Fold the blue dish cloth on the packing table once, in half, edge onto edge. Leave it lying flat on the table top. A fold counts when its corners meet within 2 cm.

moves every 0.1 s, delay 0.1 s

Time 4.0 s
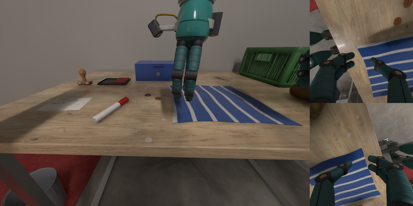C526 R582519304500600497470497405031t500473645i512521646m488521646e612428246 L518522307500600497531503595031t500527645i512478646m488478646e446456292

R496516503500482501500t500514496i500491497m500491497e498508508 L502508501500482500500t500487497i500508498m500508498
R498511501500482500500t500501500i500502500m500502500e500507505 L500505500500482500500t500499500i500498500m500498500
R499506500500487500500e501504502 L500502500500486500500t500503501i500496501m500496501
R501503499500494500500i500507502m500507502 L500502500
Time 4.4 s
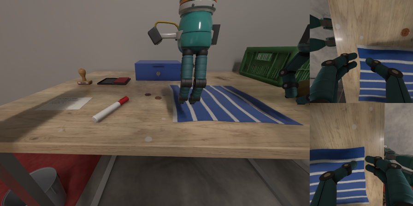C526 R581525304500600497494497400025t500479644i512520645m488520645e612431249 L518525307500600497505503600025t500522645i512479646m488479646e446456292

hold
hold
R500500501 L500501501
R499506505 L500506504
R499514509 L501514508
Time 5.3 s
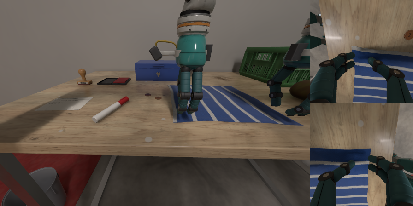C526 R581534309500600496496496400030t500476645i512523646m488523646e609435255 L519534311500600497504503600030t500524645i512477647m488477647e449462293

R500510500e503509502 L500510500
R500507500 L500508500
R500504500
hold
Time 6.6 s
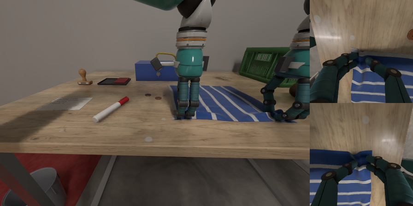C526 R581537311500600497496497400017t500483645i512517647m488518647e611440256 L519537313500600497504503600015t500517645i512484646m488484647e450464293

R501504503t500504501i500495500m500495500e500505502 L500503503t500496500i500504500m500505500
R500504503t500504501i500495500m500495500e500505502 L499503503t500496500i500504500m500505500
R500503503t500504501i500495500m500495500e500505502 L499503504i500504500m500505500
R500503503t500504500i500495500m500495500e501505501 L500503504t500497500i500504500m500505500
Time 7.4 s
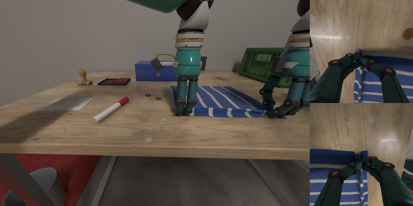C526 R581538313500600497496497400000t500493645i512508647m488508647e611443257 L519537316501600497504503600000t500508645i512492646m488492647e451465293

Rt500504500i500495500m500495500 Lt500496500
Rt500505500i500494500m500494500 Lt500495500i500505500
R501502500t500500499i500498499m500493499 Lt500499499i500502499m500502499
Rt500504498i500495498m500496498 Lt500495498i500505498m500505498
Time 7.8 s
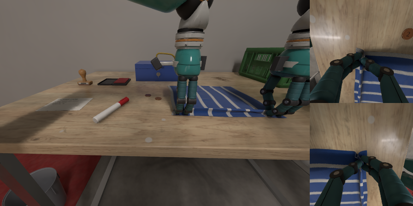C526 R581537313500600497496497400000t500493646i512506648m488506648e611443257 L519537316500600497504503600000t500507646i512494647m488490647e450465293

Rt500509496i500492496m500493496 Lt500492496i500508497m500508497
Rt500513495i500490496m500491496 Lt500490496i500509497m500509497
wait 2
R501499499502500500500t500511495m500491496 L499498499502500501500
R501494497504500500500t500510495i500491496m500492496 L499493496504500500500t500492496i500507497m500506498
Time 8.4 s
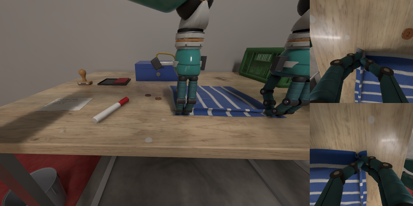C526 R581537313500600498496498400000t500494646i512506648m488506647e611443256 L519537316500600498504502600000t500506646i512494647m488492646e450464292

R501486492504500500500t500509496m500492497e506484487 L499485492505500500500
R500479487504500500500i500492497e509482482 L498479488504500500500t500493497m500505498
R500475481504500500500m500493497 L498475482504500500500i500506497
R501473476504500499500 L498473476504500500500m500504498
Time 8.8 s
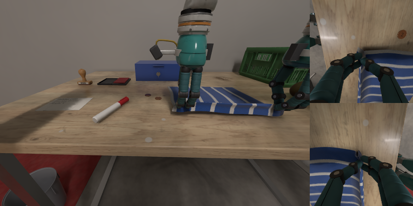C526 R581528308500600505497505400000t500494646i512506648m488506648e616436248 L518528310500600505504495600000t500506646i512494647m488493647e447457292

R501474470504500499500 L499474470504500500500
R500475466504500500500t500508497 L499474466504500500500t500494497e495475496
R500479463504500500500 L498478463504500500500
R500483463504500500500 L498483463504500500500
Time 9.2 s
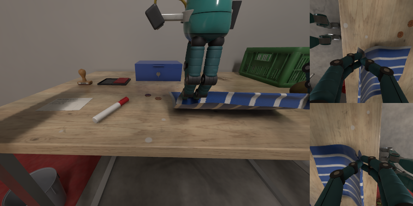C526 R580517294500599513497513401000t500494646i512506648m488506648e625434233 L518517296501599513504487599000t500506646i512494647m488493646e444447291

R500488466503501500500 L499488465504500500500i500506498
R500492470503501499500 L499491469503499500500
R500495476504500499500 L499495476503500500500
R501497483504500500500 L499497483503500500500
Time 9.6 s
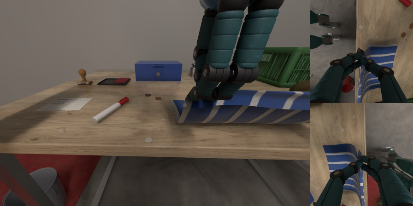C526 R580513281501598519496519402000t500494646i512506648m488506648e632438220 L517513283501598519504481598000t500506646i512494647m488493646e446441289

R501499491502500500500 L499499491502500500500
hold
hold
hold
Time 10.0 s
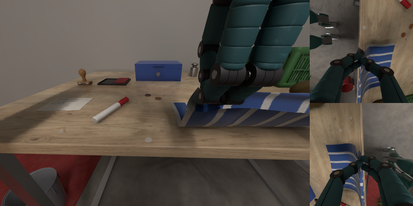C526 R580512279500598521496521402000t500494646i512506648m488506648e634440217 L517512281501598521504479598000t500506646i512494647m488493646e447440289

hold
R502505508498500500500 L501505507498500501500
R503509516496499500500 L502509514497499501500
R504513521496499499500 L503513518496499500500
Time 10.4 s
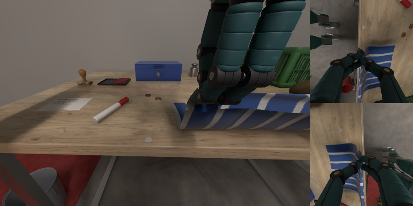C526 R580514282500598519497519402000t500494646i512506648m488506648e632438221 L518514284501598519503481598000t500506646i512494647m488493646e447442289

R505515523496499499500e489494524 L504515520496499500500
R505516524496499500500 L503518520496499500500
R504518524496499500500 L502519521496499500500
R503518524496499500500 L501519522496499500500
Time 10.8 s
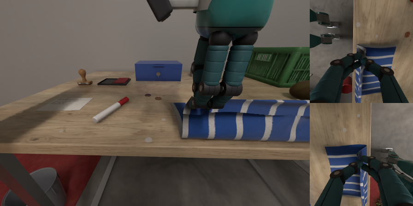C526 R581521292500599513498513401000t500494646i512506648m488506648e626435232 L519521292500599513502487599000t500506646i512494647m488493646e446448291

R502516523497499500500 L500517522496499500500
R501512521497500500500 L500513521497499500500
R501509517497500500500 L499509518497500500500
R501505511498499500500 L499505511498500500500
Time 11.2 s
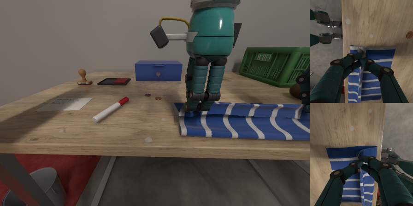C526 R582527300500600508499508400000t500494646i512506648m488506648e620435241 L519526300500600508501492600000t500506646i512494647m488493646e446454292

hold
hold
hold
hold
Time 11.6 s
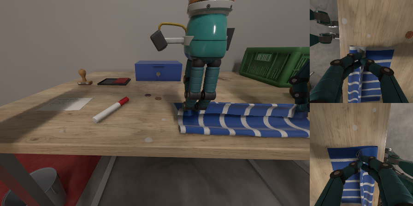C526 R582527301500600507500507400000t500494646i512506648m488506648e620435242 L519526301500600507500493600000t500506646i512494647m488493646e447454292

hold
hold
hold
R500501504 L498501505
R498501509 L497501510
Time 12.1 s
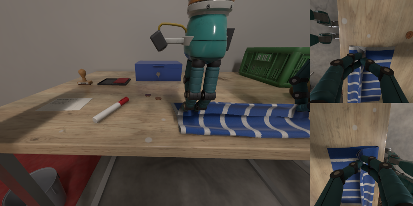C526 R582527301500600507500507400000t500494646i512506648m488506648e619435243 L519526301501600507501493600000t500506646i512494647m488493646e446454292

R497501511 L496501512
R498500511 L496501511
L498501507
hold
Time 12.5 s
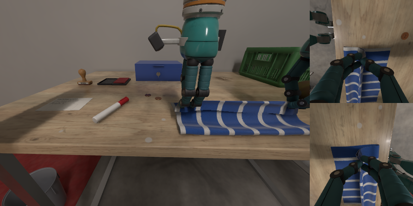C526 R581527305500600507500507400000t500494646i512506648m488506648e617434245 L518527306501600507500493600000t500506646i512494647m488493646e446455292

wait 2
R501501501
hold
R501501503 L499501502
R501502508 L500502505
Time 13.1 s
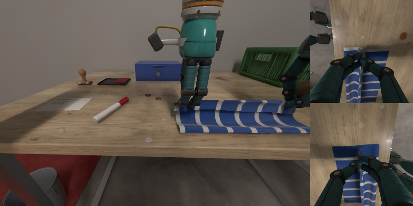C526 R581527306500600507500507400000t500494646i512506648m488506648e617434246 L518527306501600507500493600000t500506646i512494647m488493646e446455292

R501503511t500507497i500493497m500494497 L500503507t500495498i500505498m500503499
R501504510t500499498i500501498m500501498 L499504507t500502499i500498499m500498500
R501505508t500489499i500510499m500510499e496504507 L499505507t500511500i500489499m500490500
R501505508t500484499i500514499m500514499e497506507 L499505508t500515500i500485500m500487500
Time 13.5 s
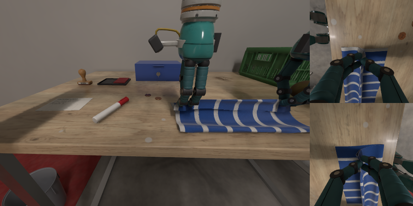C526 R581528310500600507500507400000t500493646i512507647m488507647e615435249 L518528308500600507500493600000t500508645i512493647m488491647e446456292

R500502505t500495500i500504500m500504500 L501502505t500505500i500495500m500498500
R500496496501500500500 L501496497501500500500t500499500i500501500
R502494487502500500500t500504500i500496500 L502494489502500500500
R503498481502500500500i500498500m500498500 L502498483502500500500
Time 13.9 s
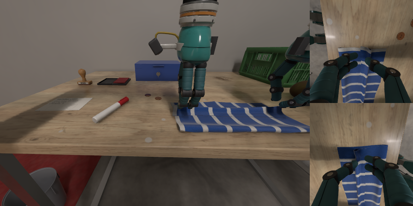C526 R581528309500600508500508400011t500486645i512513647m488513647e616435247 L518527309500600508500492600012t500515645i512486646m488486647e446455292

R503505481502500500500 L502505482502500500500
R503512485502500500500 L502512487502500500500
R502516490 L501516491
R501518495 L500517495e503505501
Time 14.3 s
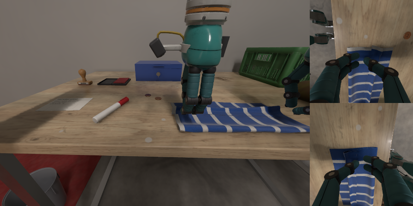C526 R582531302500599511500511401009t500486645i512512647m488512647e620436243 L519531302500599511500489599009t500514645i512488646m488488647e447457292

R500516498 L500516498
R500513499e495499506 L500513500
R500508502t500495500i500506500m500506500e493496506 L500508502t500506500i500494500m500494500
R500503506498500500500 L500504506498500500500
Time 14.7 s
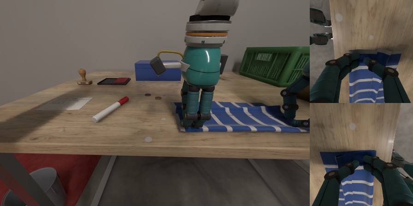C526 R582537301500599511500511401009t500486645i512512646m488512646e618436245 L519536302500599511500489599009t500514645i512488646m488488647e448458292

R500503509496500500500t500494500i500508500m500508500 L500502509496500500500t500506500i500492501m500493500
R500502510496500500500t500492500i500512500m500511500 L500502510496500500500t500508500i500489501m500489500
R500502509t500494500m500510501 L500502510498500500500t500506500i500489501m500490500
R500502508498500500500t500490500i500516500m500515500 L500502509499500500500t500510500i500484500m500485500
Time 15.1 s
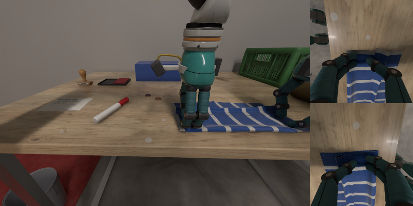C526 R582537305500600507500507400026t500478645i512521646m488521646e615437249 L519537305500600506500494600026t500522645i512479646m488479646e448460292

R500502508t500494500i500512501 L500502508499500500500t500505500i500489500m500489500
R501502509499500500500t500489500i500517500m500517500 L499503508499500500500t500511500i500483500m500484499
R501502508499500500500t500493500i500512500m500512500 L499502508499500500500t500507500i500488501m500488500
R500502507t500488500i500518500m500518500 L500502507t500512500i500482500m500483499
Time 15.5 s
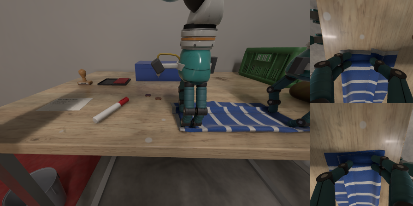C526 R583537308500600504500504400050t500468646i512535646m488535646e613437252 L519537308500600504500496600049t500532646i512466645m488465646e448461292

R500502506t500493500i500513500m500513500 L500502506t500507500i500487500m500489500
R500502505499500500500t500488500i500518499m500518499 L500502506500500500500t500512500i500481499m500484499
R501502506t500493500i500512499m500511499 L500502506t500507500i500486500m500490500
R501502506t500488500i500516499m500516499 L500502506500500500500t500512500i500482499m500485499
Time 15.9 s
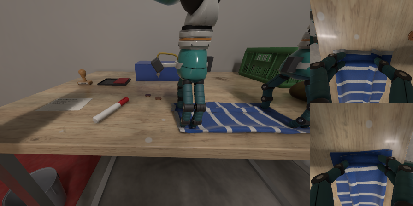C526 R582538311500600503500503400077t500457646i512551645m488551645e611438254 L519537311500600503500497600076t500543646i512451645m488449645e449462292

R501501506t500492500i500510500m500510500 L500502506t500507500i500488500m500491500
R500501506t500488500i500513499m500513499 L500502506500500500500t500512500i500485499m500487499
R500501506500500500500e500506503 L500502505
R500501503499500500500i500505500m500505500e502508502 L500502503499500500500m500495500
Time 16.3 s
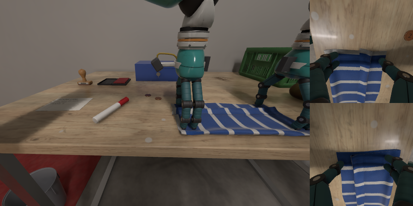C526 R583538314500600502500502400102t500446646i512565645m488565645e610440256 L519537314500600502500498600102t500554646i512435645m488436645e450462292

R501501501498500500500i500500501m500497502e502506501 Li500499500m500500501
Ri500496501m500492502 L500501500500500500500i500503501m500504501
Ri500491502m500490502 Li500506502m500509502
Ri500495502m500496502 L500500501500500500500i500507502m500510502
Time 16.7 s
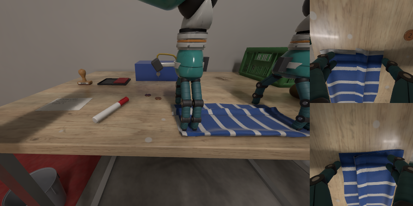C526 R583538314500600500500500400107t500442646i512566645m488565646e610441256 L519537314500600501500499600108t500558646i512432645m488433645e450463293

Rt500503501i500494502m500496502 L500501501i500509502m500510502
Rt500504501m500496502 Li500508502m500508501
Rm500496501 Li500508501m500508501
Li500508501
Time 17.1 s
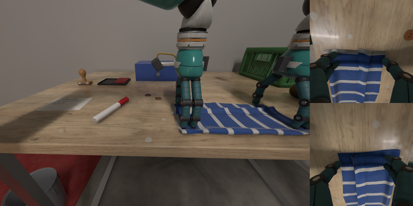C526 R583538314500600500500500400100t500444646i512561647m488562647e610441256 L519537314500600500500500600101t500559646i512438646m488441646e450463293

Ri500497501 Li500508501
Rt500501500 L500502501m500504500
Rm500496501 Li500506501
Rt500501500
R500498501t500501500i500497501 L500499501m500501500
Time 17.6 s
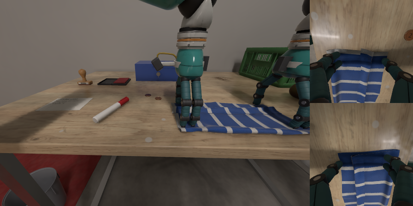C526 R583538314500600500500500400098t500446647i512561647m488561647e610441256 L519537314500600500500500600097t500558646i512443646m488446647e450463293

R500494501 L500494501t500499500i500506501m500504500
R500490499t500501500i500497500m500498500 L500489500t500490500i500510500m500511500
R499487497 L500487497t500488500i500511500m500512500
R499491495t500500499i500499499m500500499 L500491495t500489500i500510499m500512500
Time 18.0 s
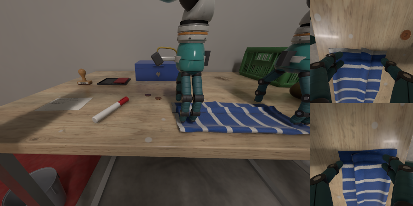C526 R582534314500600501500501400093t500447646i512557648m488557648e611439254 L519533314500600501500499600081t500551646i512452647m488454647e449460292

R500497495500501500500t500507499i500492499m500492499 L501497496t500493500i500511500m500512500
R500501495t500507499i500491499 L501500497499501500500t500495500i500512500m500512500
R499501496t500507499i500490499m500490499 L501501496t500494500i500512500m500511500
R499500496t500505500i500489500m500489500 L500501495t500493500i500505500m500505500
